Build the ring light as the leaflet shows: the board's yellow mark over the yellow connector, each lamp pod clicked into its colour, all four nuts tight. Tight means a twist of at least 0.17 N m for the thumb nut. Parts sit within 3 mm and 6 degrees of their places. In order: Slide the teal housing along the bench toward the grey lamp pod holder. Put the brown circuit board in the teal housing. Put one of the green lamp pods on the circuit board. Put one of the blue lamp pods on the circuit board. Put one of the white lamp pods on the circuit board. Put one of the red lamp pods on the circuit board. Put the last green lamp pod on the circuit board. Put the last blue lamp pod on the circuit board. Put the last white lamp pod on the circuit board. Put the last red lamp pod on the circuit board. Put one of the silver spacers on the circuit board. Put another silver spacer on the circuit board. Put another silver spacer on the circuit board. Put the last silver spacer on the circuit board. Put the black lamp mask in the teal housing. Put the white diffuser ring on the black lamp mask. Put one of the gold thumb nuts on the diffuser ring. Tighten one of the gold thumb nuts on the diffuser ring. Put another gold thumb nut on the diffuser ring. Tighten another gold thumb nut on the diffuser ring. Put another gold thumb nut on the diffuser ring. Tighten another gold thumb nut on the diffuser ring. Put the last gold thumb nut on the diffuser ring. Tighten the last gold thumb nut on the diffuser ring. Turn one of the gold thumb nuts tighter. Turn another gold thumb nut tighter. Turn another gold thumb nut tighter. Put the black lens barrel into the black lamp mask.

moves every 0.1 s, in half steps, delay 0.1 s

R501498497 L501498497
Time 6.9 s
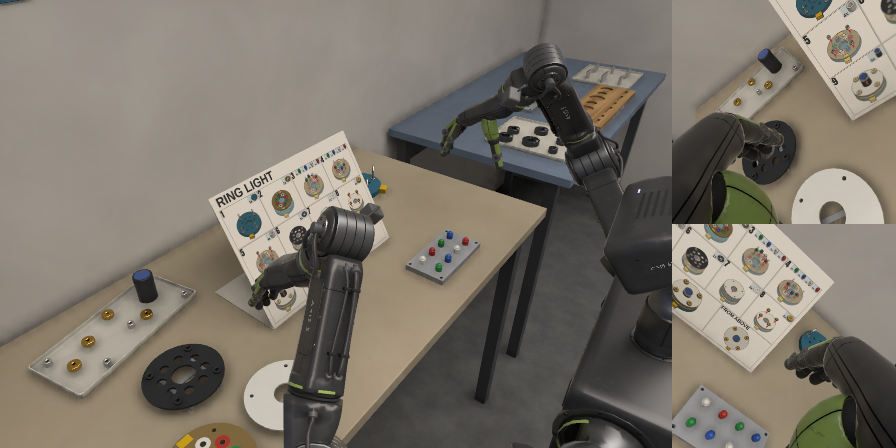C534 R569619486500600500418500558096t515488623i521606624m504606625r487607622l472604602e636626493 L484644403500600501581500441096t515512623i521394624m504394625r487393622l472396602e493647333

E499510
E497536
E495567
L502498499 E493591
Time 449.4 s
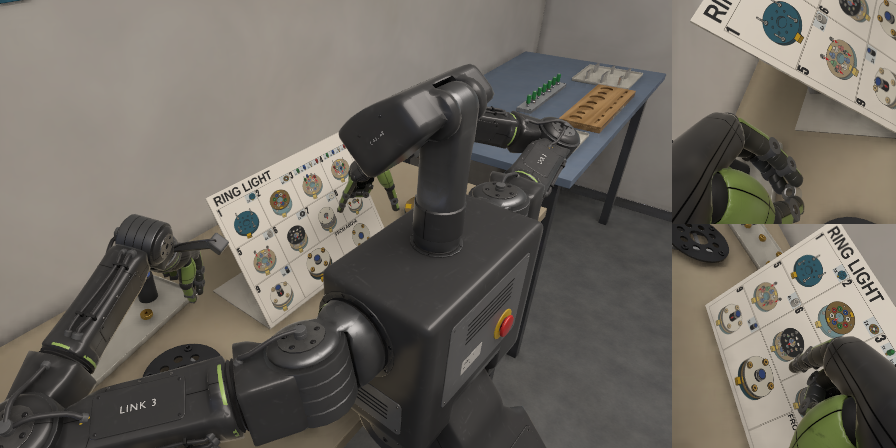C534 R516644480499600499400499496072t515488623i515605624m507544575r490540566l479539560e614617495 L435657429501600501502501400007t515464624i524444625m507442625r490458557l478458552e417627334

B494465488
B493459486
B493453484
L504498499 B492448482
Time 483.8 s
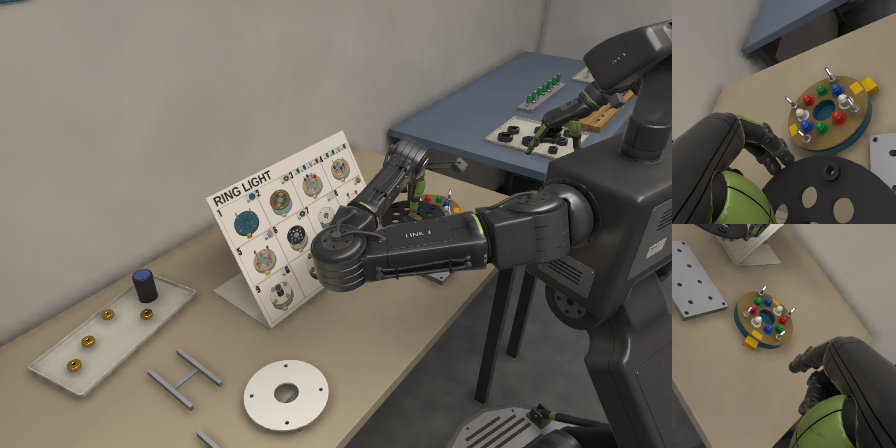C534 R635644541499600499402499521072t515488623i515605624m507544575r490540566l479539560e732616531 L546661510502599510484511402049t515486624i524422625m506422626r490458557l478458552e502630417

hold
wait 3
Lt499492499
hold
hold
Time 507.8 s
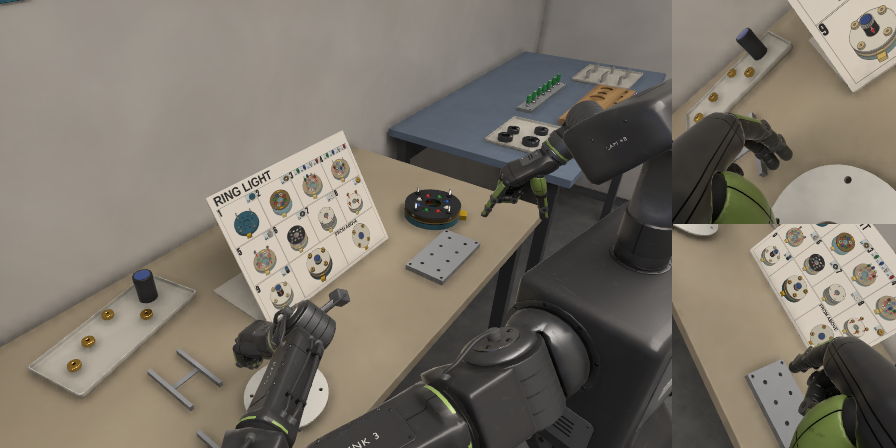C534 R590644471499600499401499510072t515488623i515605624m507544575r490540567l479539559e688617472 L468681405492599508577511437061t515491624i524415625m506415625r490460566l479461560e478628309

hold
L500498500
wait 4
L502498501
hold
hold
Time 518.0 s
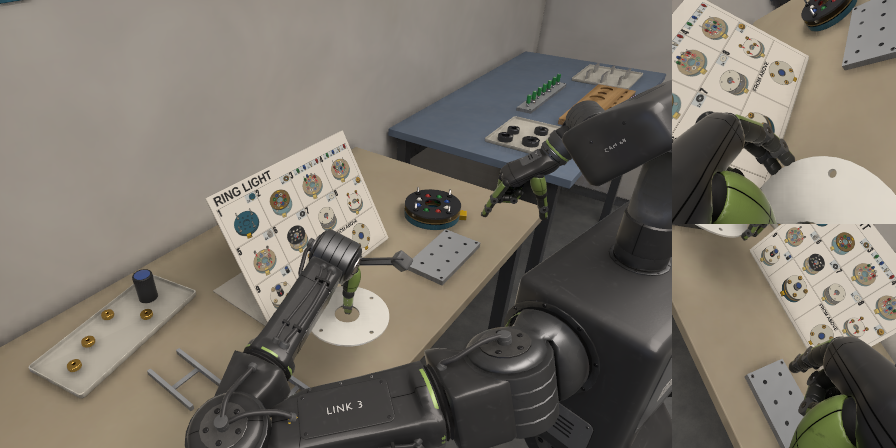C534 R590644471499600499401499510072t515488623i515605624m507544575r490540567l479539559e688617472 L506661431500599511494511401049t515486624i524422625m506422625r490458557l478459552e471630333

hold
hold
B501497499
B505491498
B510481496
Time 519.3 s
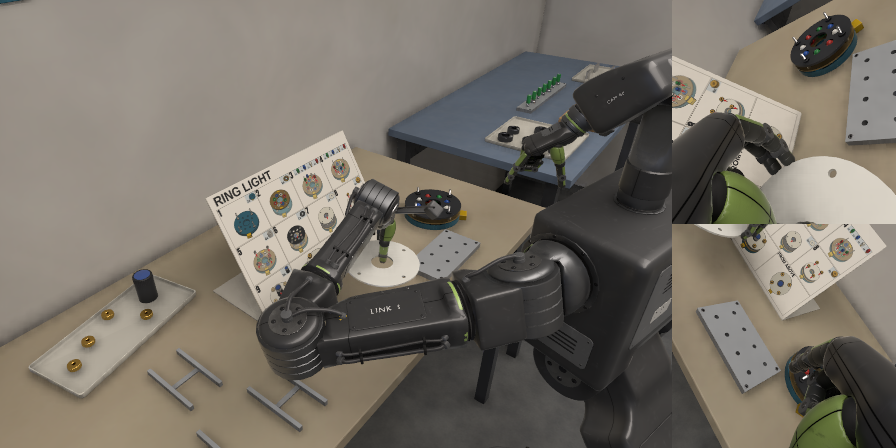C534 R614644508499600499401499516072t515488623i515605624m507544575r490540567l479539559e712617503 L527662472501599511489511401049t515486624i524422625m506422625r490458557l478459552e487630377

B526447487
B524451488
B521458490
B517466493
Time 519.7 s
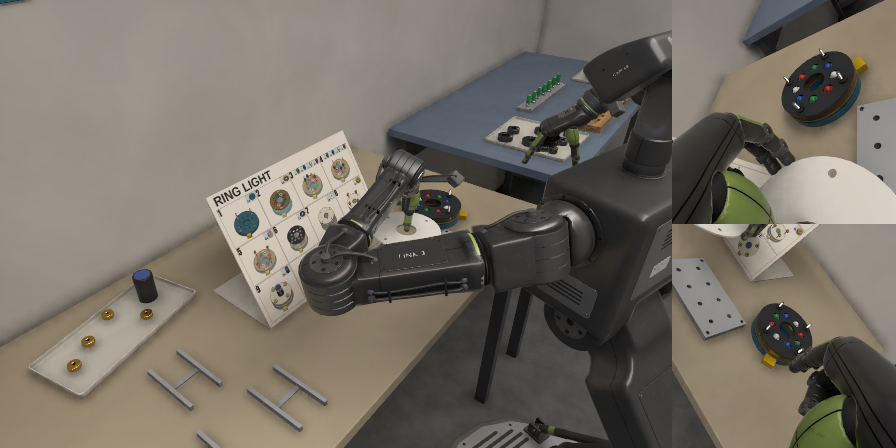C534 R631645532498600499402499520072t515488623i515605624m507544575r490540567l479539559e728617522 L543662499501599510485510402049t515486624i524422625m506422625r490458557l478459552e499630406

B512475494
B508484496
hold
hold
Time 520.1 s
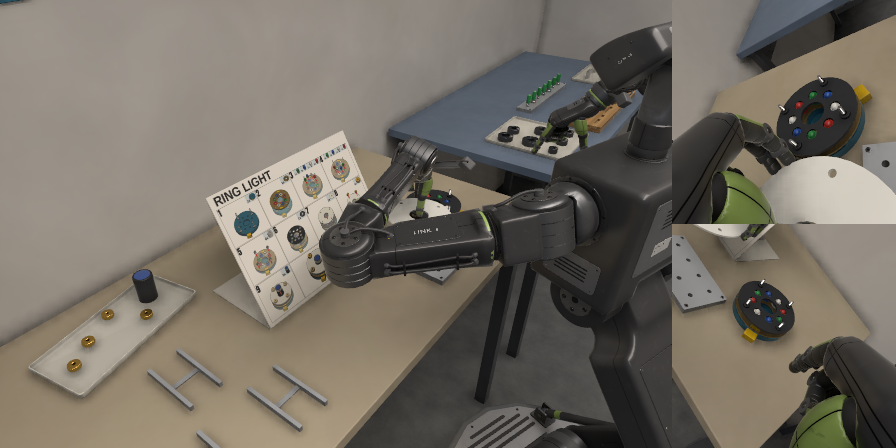C534 R640645543498600499402499522072t515488623i515605624m507544575r490540567l479539559e736617532 L551662512501599510483510402049t515486624i524422625m506422625r490458557l478459552e505630419

hold
hold
Lt501493500m499503500
hold
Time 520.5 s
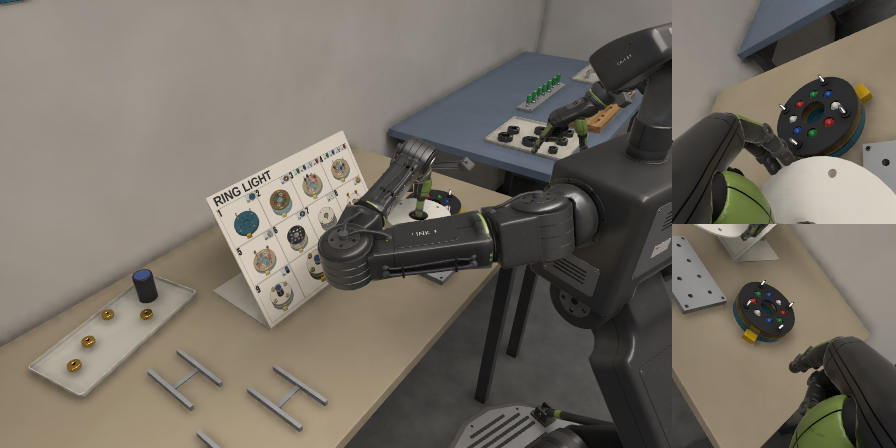C534 R639644542499600500402499522072t515488623i515605624m507544575r490540567l479539559e736617532 L550662511502599511483511402049t515486624i524422625m506422625r490458557l478459552e505630419

hold
hold
hold
hold
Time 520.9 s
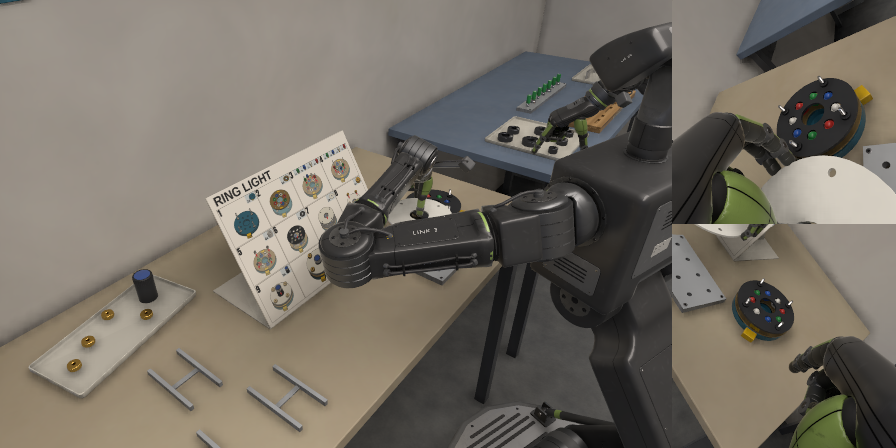C534 R639644543499600499402499522072t515488623i515605624m507544575r490540567l479539559e736617532 L550662512502599510483510402049t516486625i524422625m506422626r490458557l478459552e505630420

hold
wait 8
Lt500492499
hold
hold
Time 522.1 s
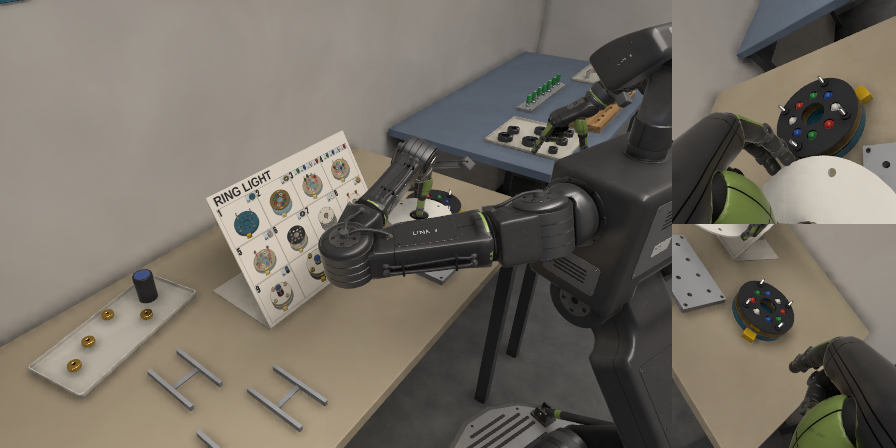C534 R639644543499600499402499522072t515488623i515605624m507544575r490540567l479539559e736617532 L550662512502599510483510402049t515486625i524422625m506422626r490458557l478459552e505630420

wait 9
Lt499493499m501503499
hold
hold
hold
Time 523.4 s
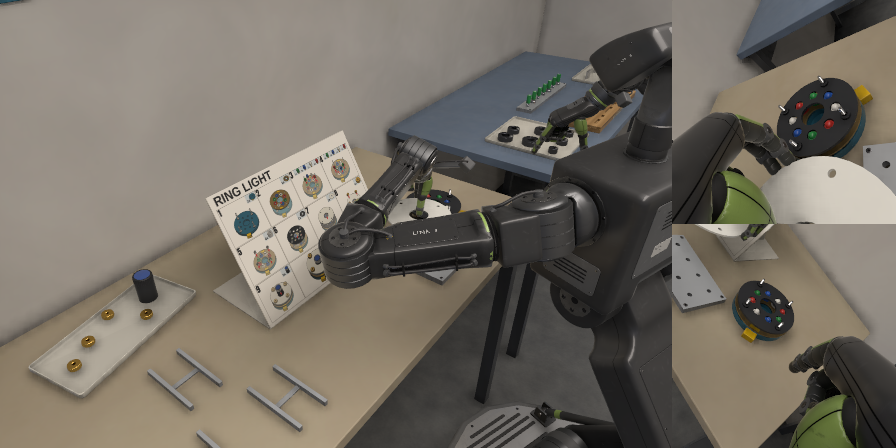C534 R639644543499600499402499522072t515488623i515605624m507544575r490540567l479539559e736617532 L550662512502599510483510402049t515486624i524422625m506422626r490458557l478459552e505630420

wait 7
Lt501493499
hold
L500498500
L503500507
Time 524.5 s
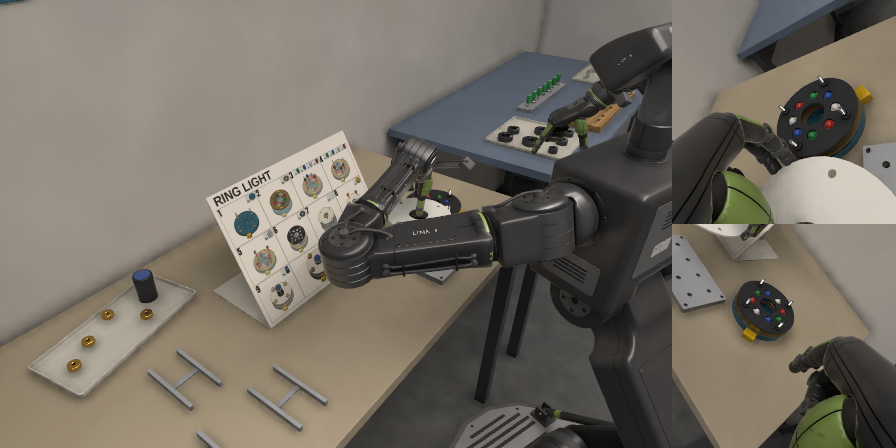C534 R639644543499600499402499522072t515488623i515605624m507544575r490540567l479539559e736617532 L550662512502599510483511402049t515486624i524422625m507422625r490458557l478459552e505630420

L506500516
L510502533
L515506547
L520510558499502502500
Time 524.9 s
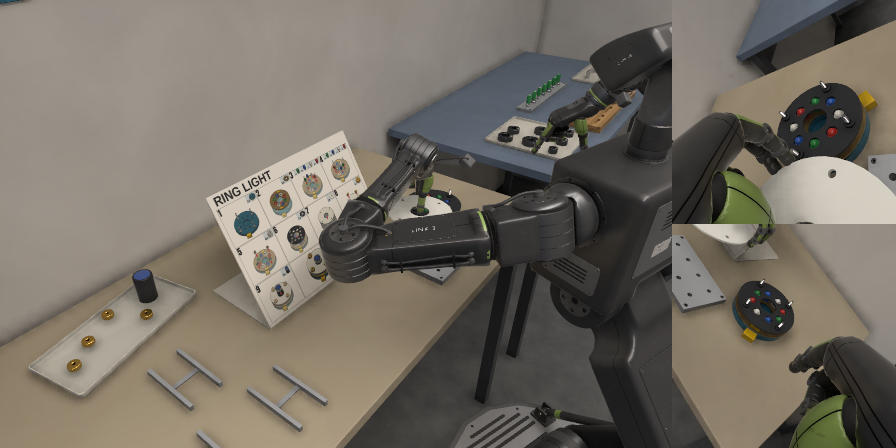C534 R639644542499600499402499522072t515488623i515605624m507544575r490540567l479539559e736617532 L552662518502599510483511402049t515486624i524422625m507422625r490458557l478459552e505631425

L524510566501502503500
L527508569
L524508570t502493500m499503500
L521510571501502503500
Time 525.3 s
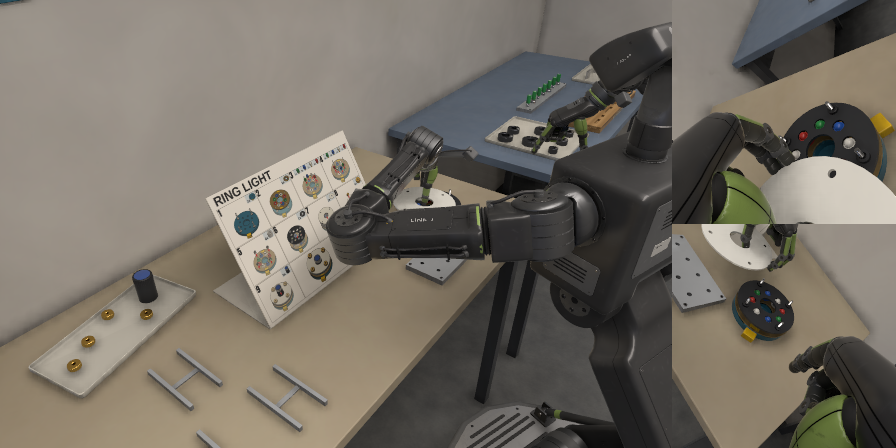C534 R639644543499600499402499522072t515488623i515605624m507544575r490540567l479539559e736617532 L557665533501599510482510402049t515485624i524422625m507422625r490458557l478459552e508635441

L523510572
L525506573
L524504570502502501500
L522506559e529496554
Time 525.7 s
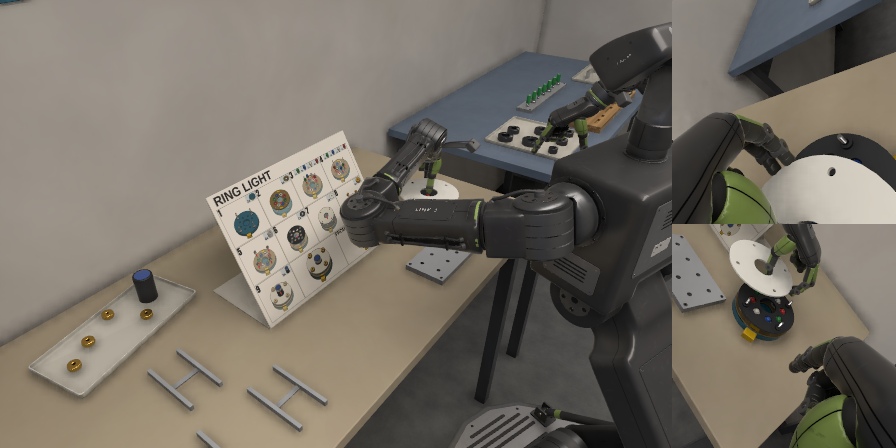C534 R639644543499600499402499522072t515488623i515605624m507544575r490540567l479539559e736617532 L563668551500600510480510403049t516486625i524422625m506422626r490458557l478459552e516637460

L520510546t499492499
L514512530502500501500
L510514518
L508516510
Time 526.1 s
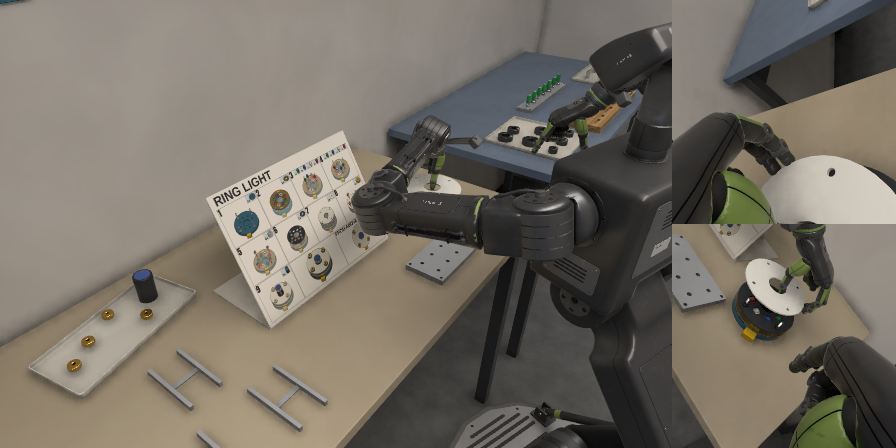C534 R639644543499600499402499522072t515488623i515605624m507544575r490540567l479539559e736617532 L567670559499600510480510403048t515485625i524422625m506422626r490458557l478459552e520637466

L506518506
L503518502
L504514500
hold
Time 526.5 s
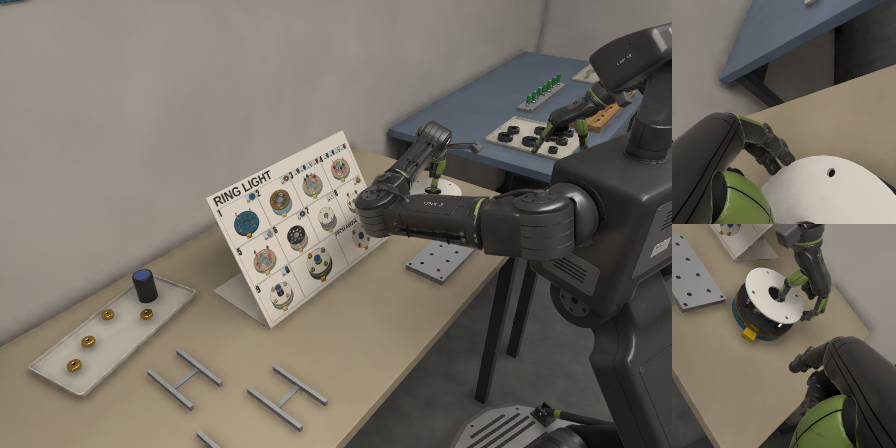C534 R639644543499600499402499522072t515488623i515605624m507544575r490540567l479539559e736617532 L568675561499599510480510403048t515485624i524422625m506422626r490458557l478459552e522639468

hold
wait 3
L498496496
hold
hold
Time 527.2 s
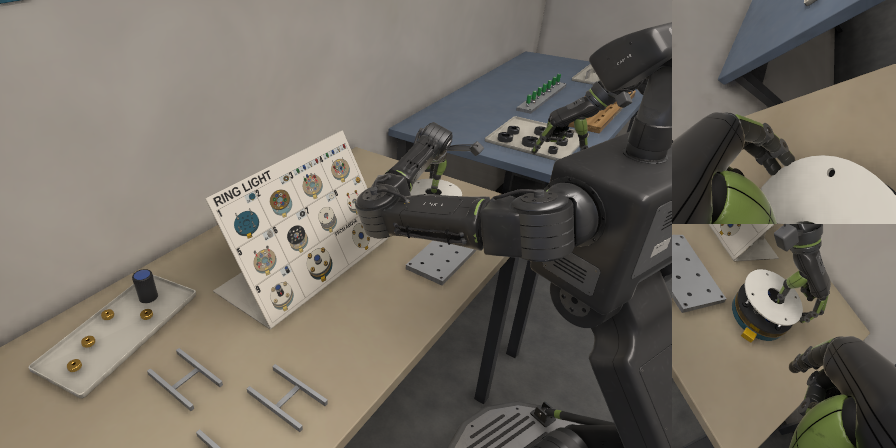C534 R639644543499600499402499522072t515488623i515605624m507544575r490540567l479539559e736617532 L568675561499599510480510403048t515485624i524422625m506422626r490458557l478459552e522639468

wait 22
L499500497
L499502497
L499504497501500498500
L502506497
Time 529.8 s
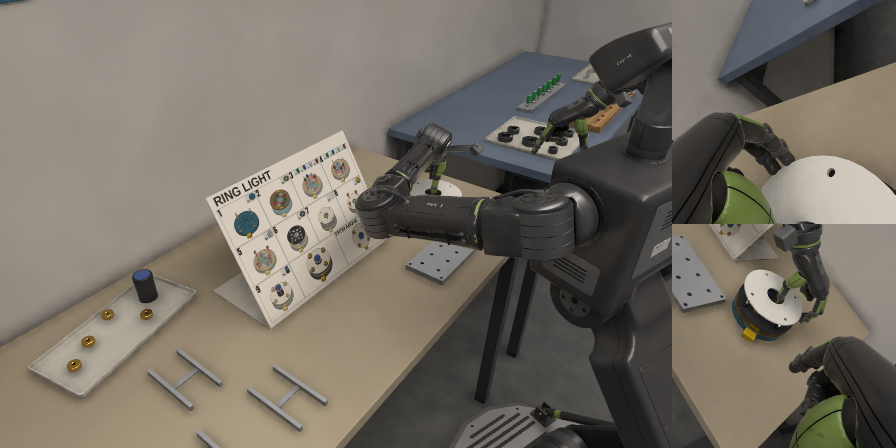C534 R639644543499600499402499522072t515488623i515605624m507544575r490540567l479539559e736617532 L568676561499599511480510403048t515485624i524422625m506422626r490458557l478459552e522640468

L502506497501500498500
L501504498
L499502497
L499502497
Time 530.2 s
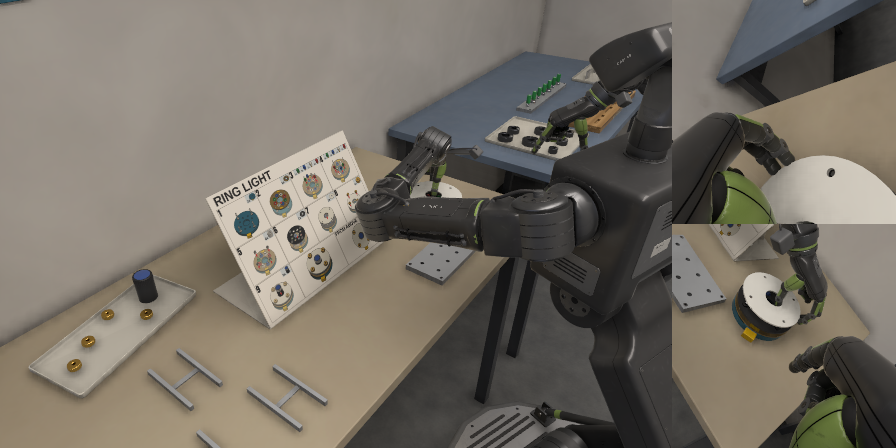C534 R639644543499600499402499522072t515488623i515605624m507544575r490540567l479539559e736617532 L568677561500599511480511403048t515485624i524422625m506422626r490458557l478459552e522641467

L499504497
L498504499
L498504499
L499504497
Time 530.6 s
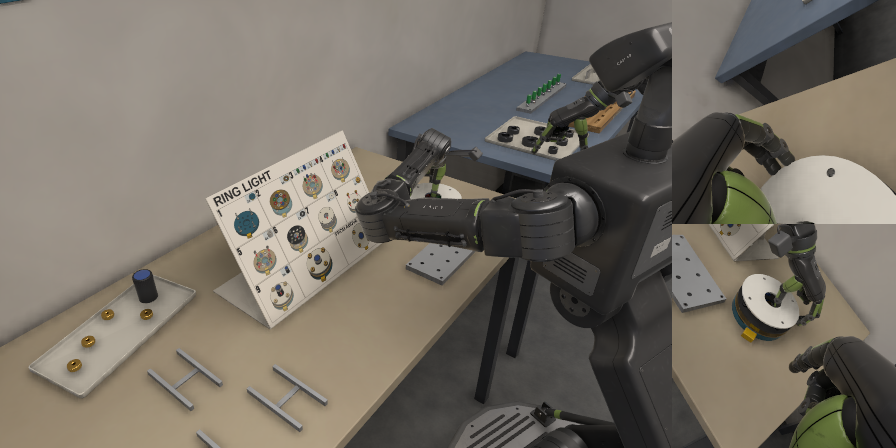C534 R639644543499600499402499522072t515488623i515605624m507544575r490540567l479539559e736617532 L568679561500599511480511403048t515485624i524422625m506422626r490458557l478459552e522642467

L499502497
hold
L499498497
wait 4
L501500498
L501504498
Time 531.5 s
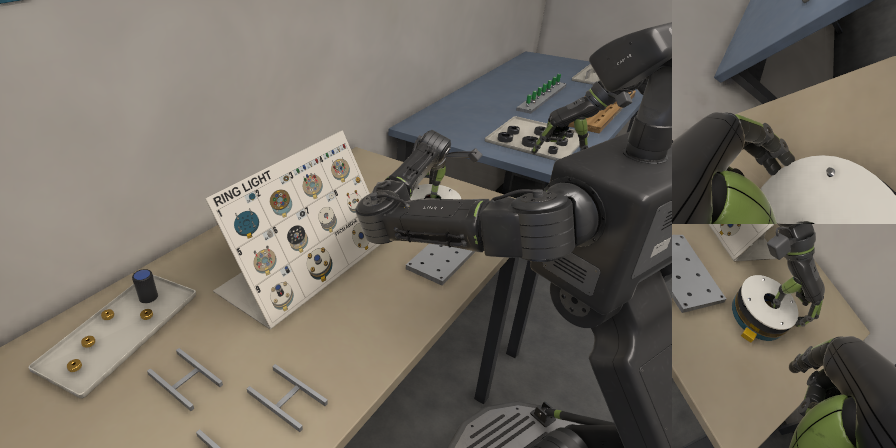C534 R639644543499600499402499522072t515488623i515605624m507544575r490540567l479539559e736617532 L568680561500599511480511403048t515485624i524422625m506422626r490458557l478459552e522642467

L500506496
L499506494
L499504494
L499502497
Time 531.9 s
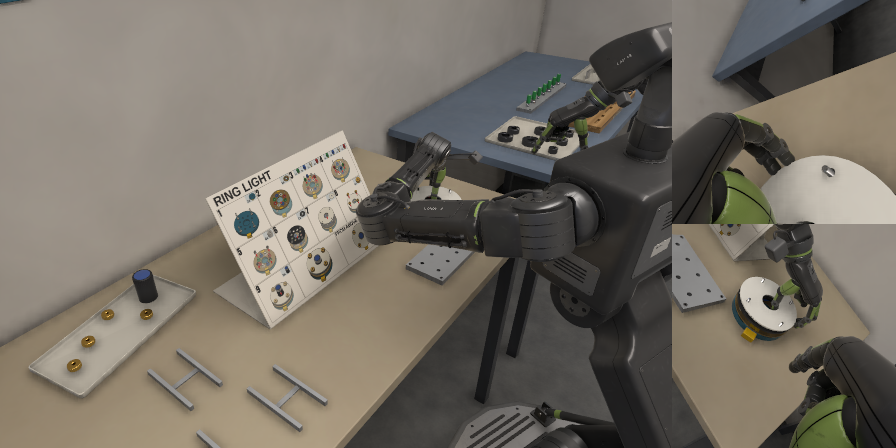C534 R639644543499600499402499522072t515488623i515605624m507544575r490540567l479539559e736617532 L568681561500599511480511403048t515485624i524422625m506422626r490458557l478459552e523643467

hold
L499500497t500493499m501504499
hold
hold
hold
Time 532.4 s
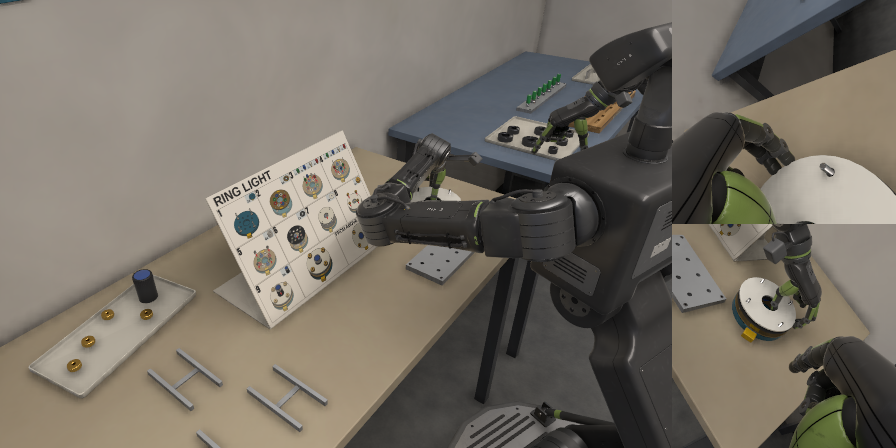C534 R639644543499600499402499522072t515488623i515605624m507544575r490540567l479539559e736617532 L568682561500599511480511403048t515485624i524422625m507422626r490458557l478459552e523643467

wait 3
Lt500495499i499503499m500503499
Lt500498500i500501500m500501500
Lt500501500i500499500m500499500
Lt500503500i500497500m500497500
Lt500505500i500495500m500495500
Lt500504500
Lt500502500r500501502l500501502
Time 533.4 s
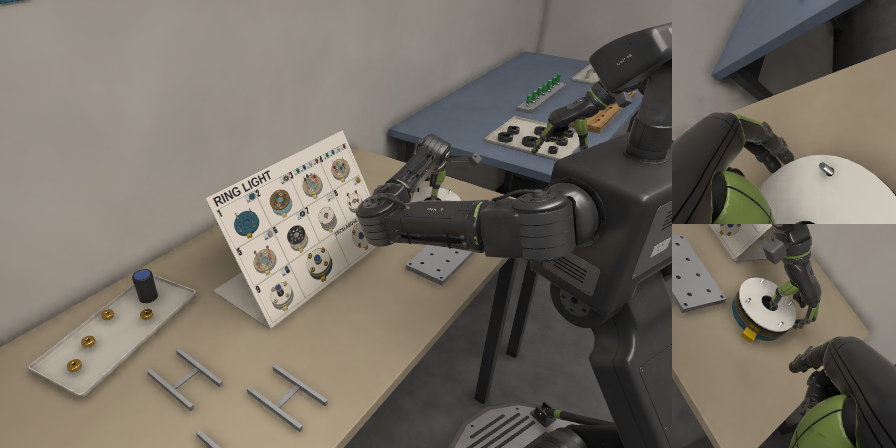C534 R639644543499600499402499522072t515488623i515605624m507544575r490540567l479539559e736617532 L568682561500599511480511403055t515488624i524419625m507419626r490458557l478459552e523644467

Lr500501504l500501504
Ll500501503
Ll501502503
Lr500500502l501501503
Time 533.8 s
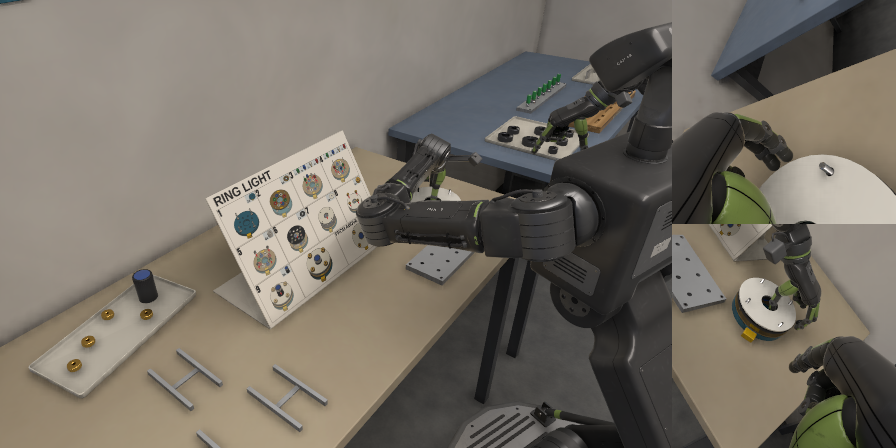C534 R639644543499600499402499522072t515488623i515605624m507544575r490540567l479539559e736617532 L568682561500599511480511403059t515490624i524417625m507416626r490459561l478460555e523644467

L501492498r500500502
L501482498r500500502
L499468497r500500502l500500502
L498456496r500500502
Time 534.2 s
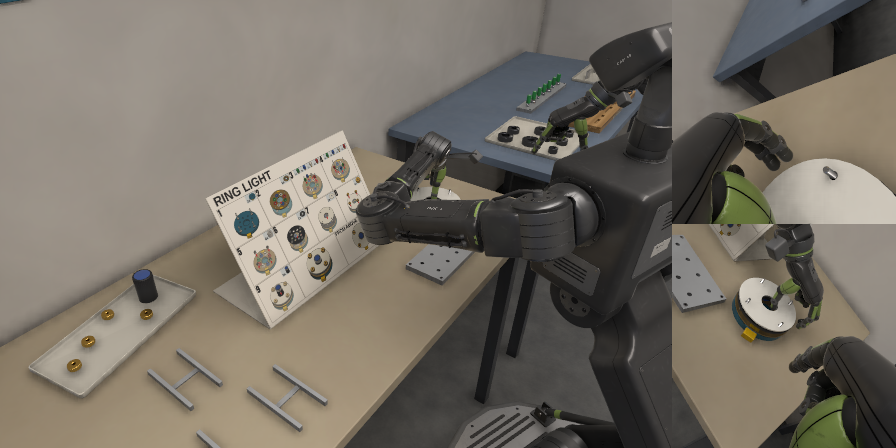C534 R639644543499600499402499522072t515488623i515605624m507544575r490540567l479539559e736617532 L569680561500599511480511403059t515490624i524417625m507416626r490459564l479461558e523643467

L497450493
L494450484500498500500r500501501
L485460464498490499500e480476480
L473472445497482498500
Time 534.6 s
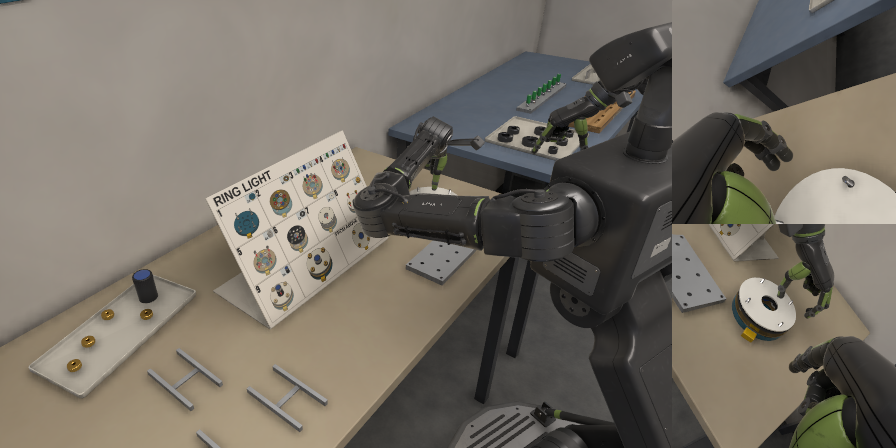C534 R639644543499600499402499522072t515488623i515605624m507544575r490540567l479539559e736617532 L568670559500599511481511402059t515490624i524417625m507416626r490460566l479461560e521638467

L468478432497480498500
L465478425494480498500
L466476424494478498500
L468476425494478498500
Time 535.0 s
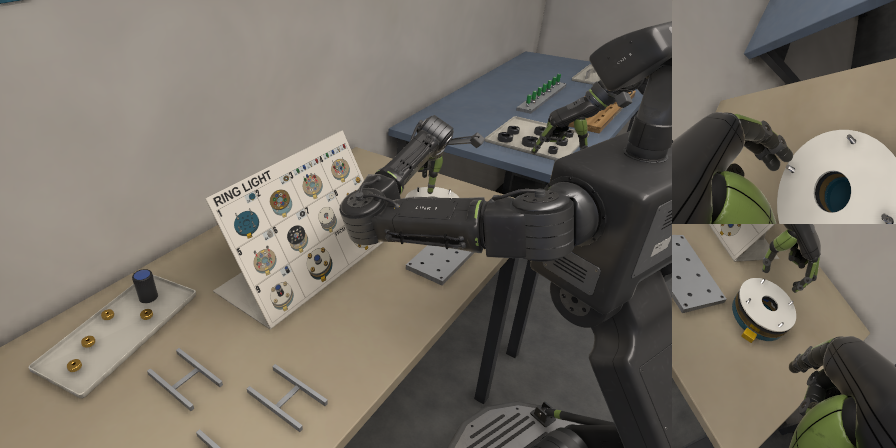C534 R639644542499600499402499522072t515488623i515605624m507544575r490540567l479539559e736617532 L560665544500600508497508400059t515490624i524417625m507416626r490460566l479461560e514635457

L468478425494478498500
L469476423494478498500
L467478422494478498500
L465480425494478498500e481478440
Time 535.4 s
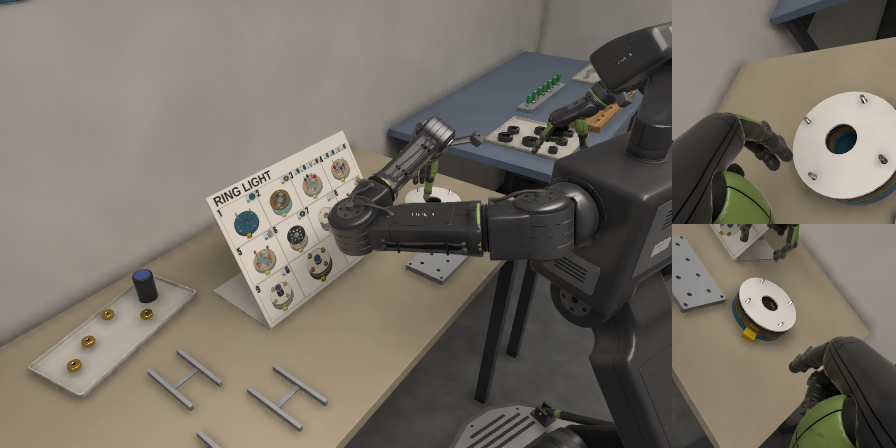C534 R639644543499600499402499522072t515488623i515605624m507544575r490540567l479539559e737617532 L553660527500600505514505401059t515490624i524417625m507416626r490460566l479461560e509633445

L470482436496482500500
L477484447496486500500
L484488461496490500500
L491492477498494499500
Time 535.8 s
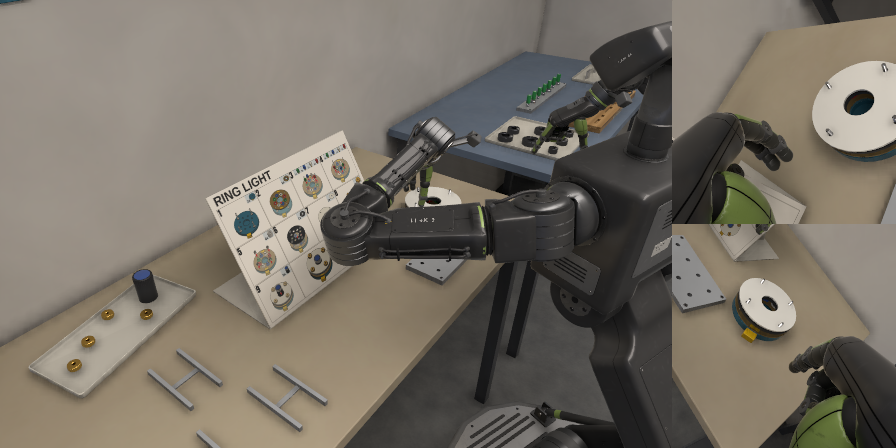C534 R639644542499600499402499522072t515488623i515605624m507544575r490540567l479539559e737617532 L547657514500600502527502404059t515490624i524417625m507416626r490460566l479461560e506629433

L496496488
hold
hold
hold
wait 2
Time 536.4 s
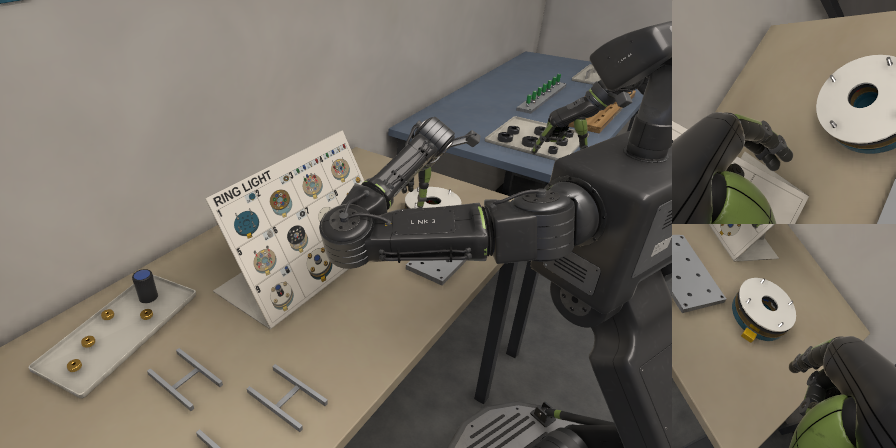C534 R639644543499600499402499522072t515488623i515605624m507544575r490540567l479539559e736617532 L546656512501600501528501404059t515490624i524417625m507416626r490460566l479461560e505628430

L502500501
hold
L501498498
hold
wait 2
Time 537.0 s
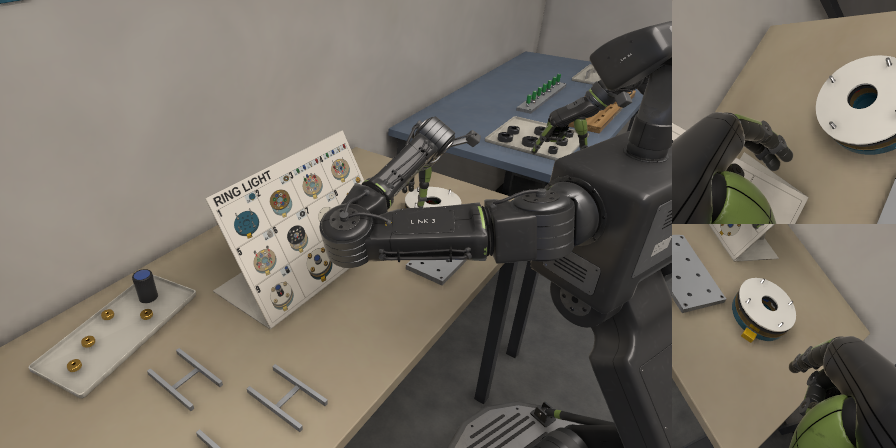C534 R639644543499600499402499522072t515488623i515605624m507544575r490540567l479539559e736617532 L546656513501600501528501404059t515490624i524417625m507416626r490460566l479461560e505628431

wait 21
Lt500504501i498495501m499509496
Lt500511501i495487501m498524485
Lt500518500i494483500m499537463
Lt501517498i494484497m501528457
Lm501514471
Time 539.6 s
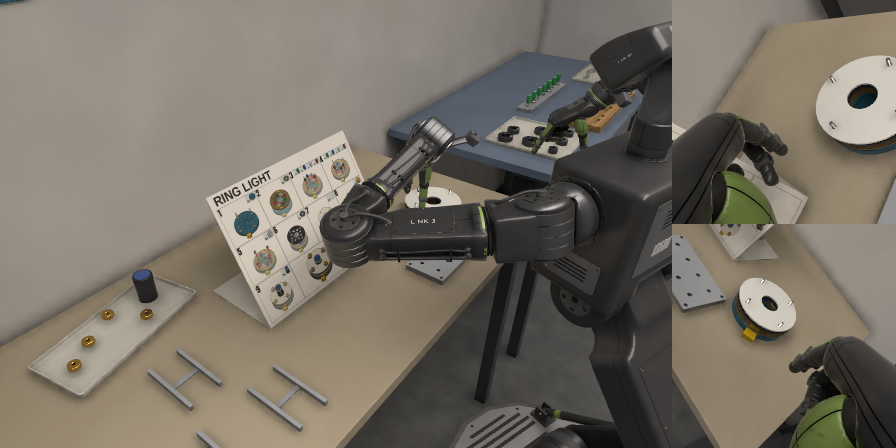C534 R639644543499600499402499522072t515488623i515605624m507544575r490540567l479539559e736617532 L546656513501600501528501404064t515501625i519403626m505443608r490460566l479461560e505628431

Lt500505499m501503488
Lm500501494
hold
B500502501
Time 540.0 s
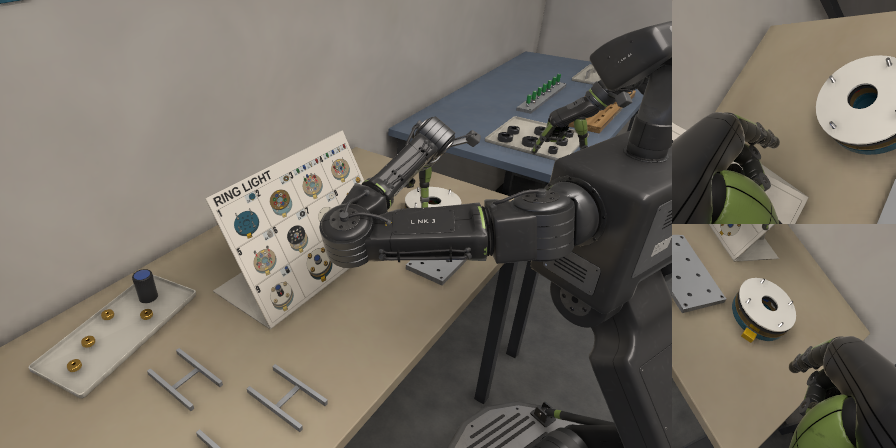C534 R639644543499600499402499522072t515488623i515605624m507544575r490540567l479539559e736617532 L546656513501600501528501404073t515513623i516394624m506457577r490460566l479461560e505628431

B502510505
B504523511
B506536517
B507547522
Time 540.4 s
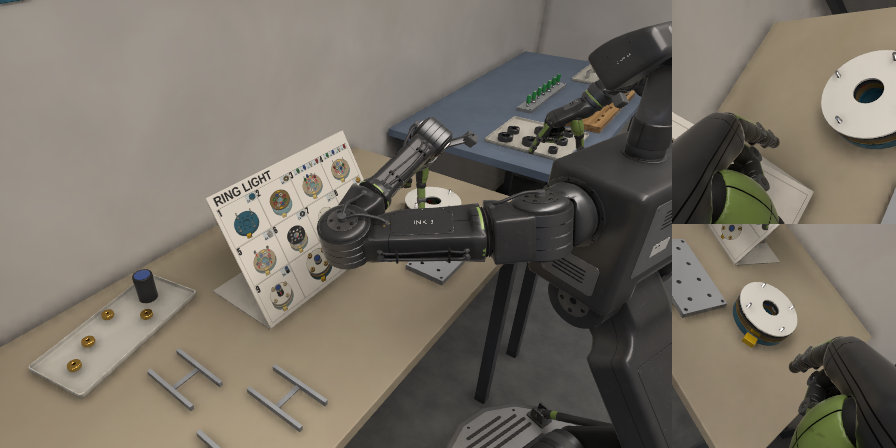C534 R635645541498600499402498520072t515488623i515605624m507544575r490540567l479539559e730617532 L542656510500600501530501404072t515512623i516394624m506457575r490460566l479461560e501628427

B508554526
B508556527
B508553526
B507548523
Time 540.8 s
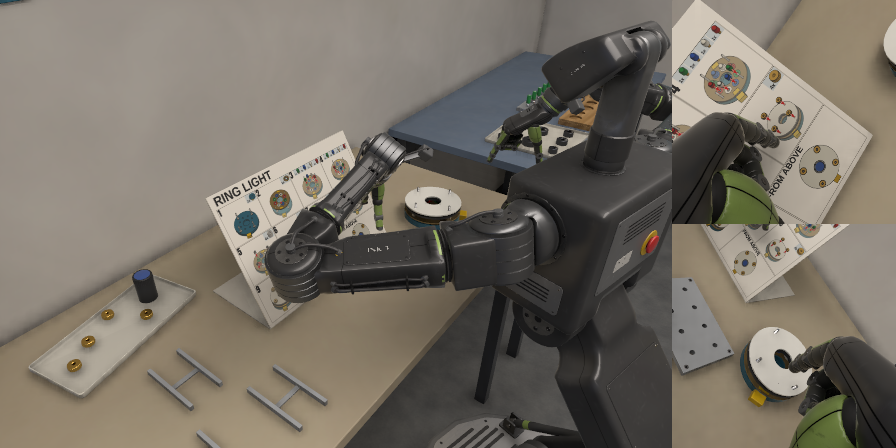C534 R604644530499600499401499513072t515488623i515605624m507544575r490540567l479539559e702617529 L514656492501600501537501407072t515512623i516394624m506457575r490460566l479461560e482628407

B505539519
B504526513
B502512506
hold
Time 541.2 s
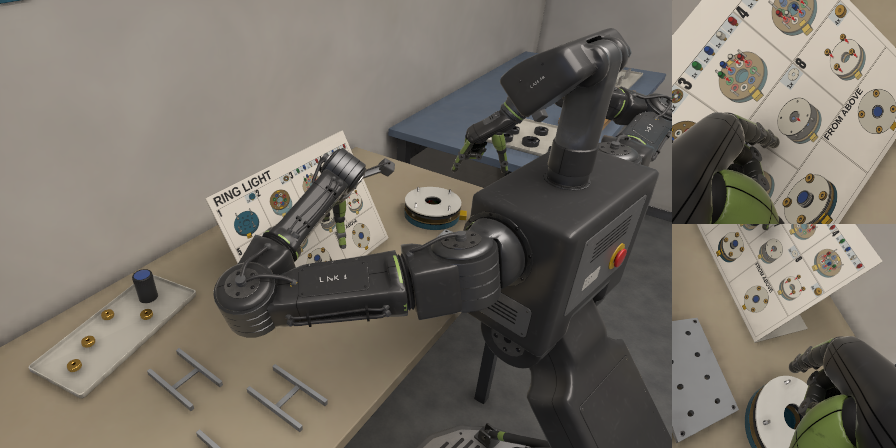C534 R583644521499600499400499507072t515488623i515605624m507544575r490540567l479539559e682617525 L496656477501600502542501409072t515512623i516394624m506457575r490460566l479461560e468628391

B500500500
L503498500 B500501501
L494500495500498500500 B501503502
B501505502
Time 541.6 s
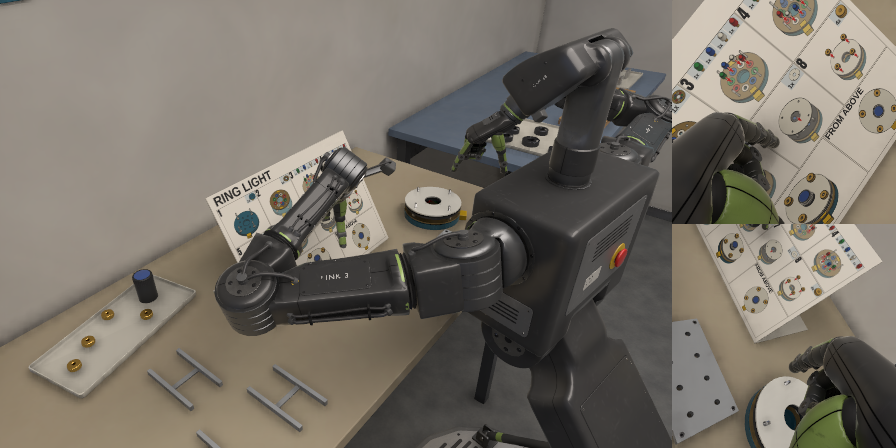C534 R584645522498600499400499507072t515488623i515605624m507544575r490540567l479539559e681617525 L497656478500600501542501409072t515512623i516394624m506457575r490460566l479461560e467628390

B501506502
B501506503
B501507503
B501507504
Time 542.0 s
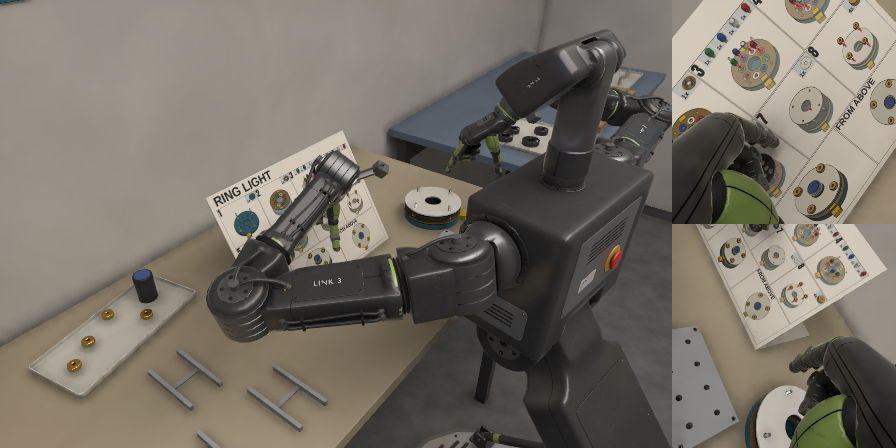C534 R580644520499600499400499506072t515488623i515605624m507544575r490540567l479539559e678617525 L493656475500600501544501410072t515512623i516394624m506457575r490460566l479461560e466628388

B501508504
B502509504
B502510504
B502510505
